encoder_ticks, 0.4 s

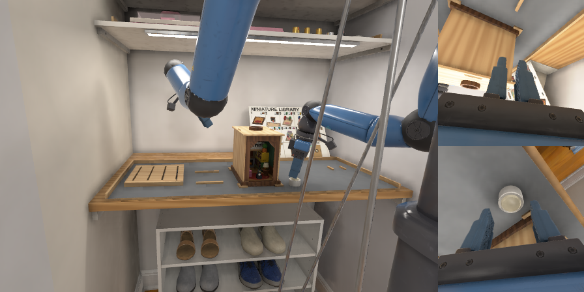R joints -16 3 96 6 -91 -38, 461 -78 58, 10 15 -98, -82 58 0, 57. L joints 15 27 85 35 -108 -78, 601 230 216, 14 -53 -84, 97 25 0, 17. Torso joints 841. Base. Camera -286 322 328, 96 -15 -22, -15 -99 2
1862,2078,3146,2121,1012,1618,57,2220,2357,3011,2448,816,1160,17,841,0,0,2048

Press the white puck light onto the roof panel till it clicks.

1860,2078,3120,2116,1034,1611,52,2220,2357,3012,2448,816,1160,18,841,0,0,2048
